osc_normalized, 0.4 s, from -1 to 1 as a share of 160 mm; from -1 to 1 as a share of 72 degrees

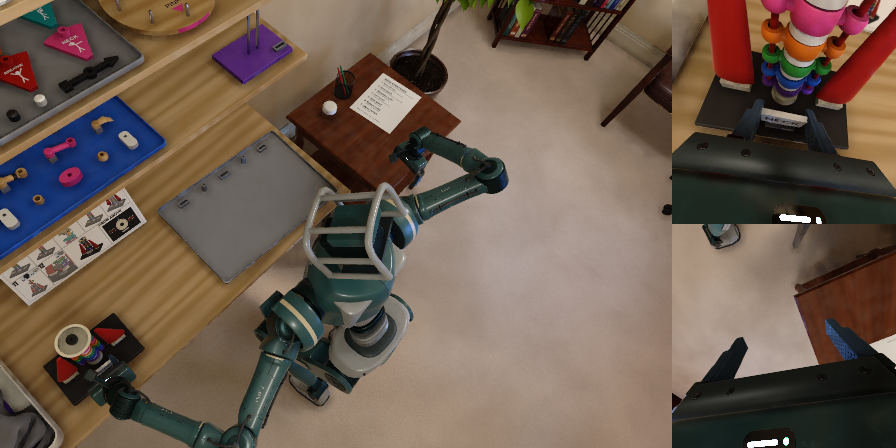R 169 -518 74, 0 0 -100, 98 -17 0, 110. L 368 628 50, 76 -4 -64, -5 -100 0, 55. Base. Camera -148 539 1553, 21 -43 -88, -74 -66 15

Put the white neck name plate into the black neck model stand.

[0.000, 0.000, 0.000, 0.000, 0.000, 0.000, -1.00, 0.000, 0.000, 0.000, 0.000, 0.000, 0.000, -0.27, 0.000, 0.000, 0.000]
